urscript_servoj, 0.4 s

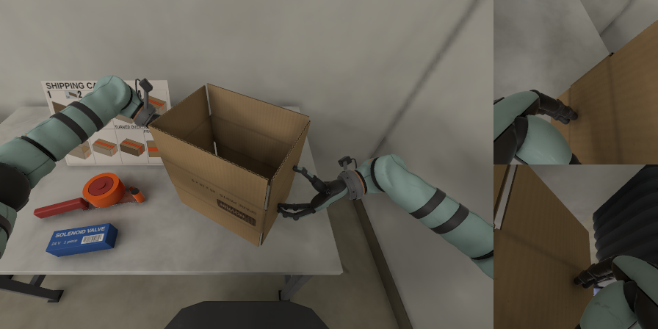R joints 26 55 -30 112 148 -73 167, 379 -96 226, 21 95 23, -61 31 -73, 81, tips 13 -9 102, 17 83 106, 3 90 105. L joints 63 49 -49 65 149 -97 67, 523 153 224, -67 -67 -32, -66 33 68, 81, tips 13 11 103, 17 -84 106, 4 -89 106. Torso joints 276. Base. Head 0 45. Camera 122 -2 620, 64 0 -77, 0 -100 0
servoj([0.4507, 0.9599, -0.5216, 1.9550, 2.5804, -1.2767, 2.9154]) # right
rq_move(0) # right
set_thumb([0.013, -0.009, 0.102]) # right
set_index([0.017, 0.083, 0.106]) # right
set_middle([0.003, 0.090, 0.105]) # right
servoj([1.1073, 0.8591, -0.8476, 1.1372, 2.6017, -1.7003, 1.1609]) # left
rq_move(0) # left
set_thumb([0.013, 0.011, 0.103]) # left
set_index([0.017, -0.084, 0.106]) # left
set_middle([0.004, -0.089, 0.106]) # left
set_torso([0.276])
set_base([0.000, 0.000, 0.0000])
set_head([-0.0012, 0.7809])

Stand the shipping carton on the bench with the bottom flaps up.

servoj([0.4624, 0.9497, -0.5285, 1.9530, 2.5716, -1.2692, 2.9214]) # right
rq_move(40) # right
set_thumb([0.018, -0.006, 0.103]) # right
set_index([0.018, 0.073, 0.107]) # right
set_middle([0.003, 0.091, 0.105]) # right
servoj([1.1021, 0.8584, -0.8485, 1.1611, 2.5940, -1.6842, 1.1676]) # left
rq_move(35) # left
set_thumb([0.019, 0.003, 0.105]) # left
set_index([0.019, -0.074, 0.107]) # left
set_base([0.000, 0.013, 0.0004])
